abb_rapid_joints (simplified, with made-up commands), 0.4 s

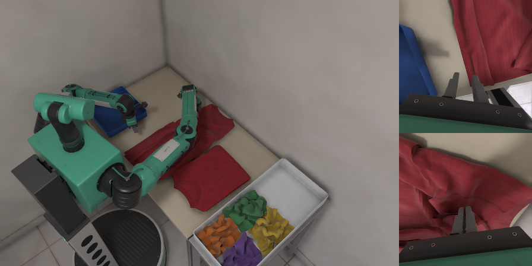R joints 75 -5 -87 36 -113 87 -59, 755 -17 61, 5 -20 -98, 98 20 1, 3. L joints 53 42 -63 130 66 -103 44, 432 148 143, 7 -5 -100, -55 -84 0, 28. Torso joints 691. Base. Camera -202 -844 1543, 47 39 -79, 64 -77 0
T_ROB_R: MoveAbsJ [75.2,-4.6,-86.5,36.1,-113.2,86.5,-59.0], v10, fine, tool0;
T_ROB_R: g_MoveTo 2.9;
T_ROB_L: MoveAbsJ [53.4,42.3,-63.5,129.8,65.6,-102.7,44.2], v10, fine, tool0;
T_ROB_L: g_MoveTo 27.9;
Set_torso [690.7];
Set_base [0.0,0.0,0.0];

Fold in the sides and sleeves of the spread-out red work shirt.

T_ROB_R: MoveAbsJ [75.2,-5.0,-86.6,35.7,-113.2,86.5,-59.2], v30, fine, tool0;
T_ROB_R: g_MoveTo 1.6;
T_ROB_L: MoveAbsJ [53.3,42.6,-63.4,129.8,65.6,-102.6,44.0], v20, fine, tool0;
Set_base [0.0,0.3,0.1];
